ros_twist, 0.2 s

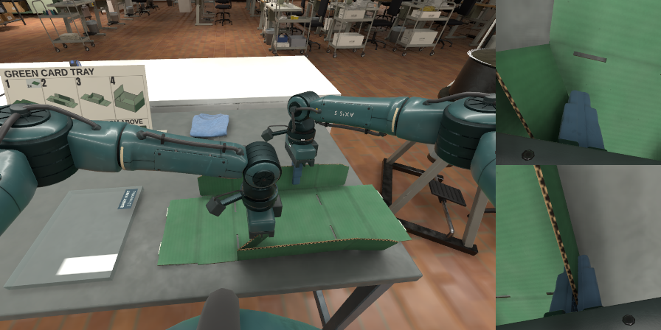R 543 -187 39, -17 0 -98, 98 1 -17, 2. L 385 -56 33, 0 0 -100, 100 0 0, 0. Base. Head -6 41. Camera 112 -8 483, 75 -7 -66, -10 -100 0

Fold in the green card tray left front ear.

right_twist: {linear: {x: 0.000, y: 0.000, z: 0.000}, angular: {x: 0.00, y: 0.00, z: 0.00}}
right_gripper: {position: 0.000}
left_twist: {linear: {x: -0.010, y: -0.010, z: -0.003}, angular: {x: 0.00, y: 0.00, z: 0.00}}
left_gripper: {position: 0.000}
cmd_vel: {linear: {x: 0.000, y: 0.000}, angular: {z: 0.00}}
head: {pan: 0.00, tilt: 0.00}
